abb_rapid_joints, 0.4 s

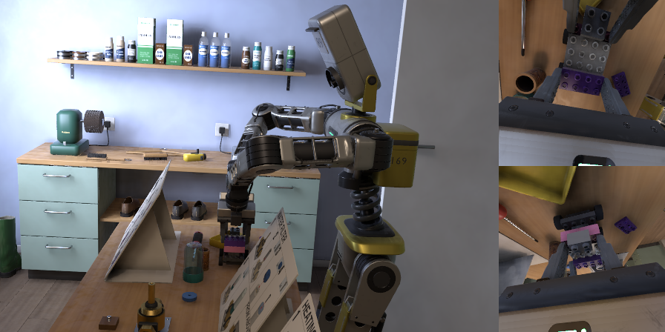R joints 88 45 -121 111 -87 32 151, 379 -82 89, 2 52 -85, -100 5 0, 48. L joints 91 18 -118 101 -92 49 -10, 382 -6 89, -1 -24 -97, -100 4 0, 63. Torso joints 476. Base. Camera 461 1596 706, -7 -97 -23, -100 6 6
T_ROB_R: MoveAbsJ [87.8,44.6,-120.6,110.9,-87.4,31.8,151.1], vmax, fine, tool0;
T_ROB_R: g_MoveTo 47.6;
T_ROB_L: MoveAbsJ [90.7,17.9,-117.8,101.0,-92.3,48.9,-9.6], vmax, fine, tool0;
T_ROB_L: g_MoveTo 62.6;
Set_torso [476.2];
Set_base [0.0,0.0,0.0];

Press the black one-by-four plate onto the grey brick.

T_ROB_R: MoveAbsJ [89.5,48.0,-120.0,112.9,-85.3,33.8,148.5], vmax, fine, tool0;
T_ROB_L: MoveAbsJ [90.2,17.7,-118.1,100.5,-92.5,48.8,-9.6], vmax, fine, tool0;
T_ROB_L: g_MoveTo 52.6;
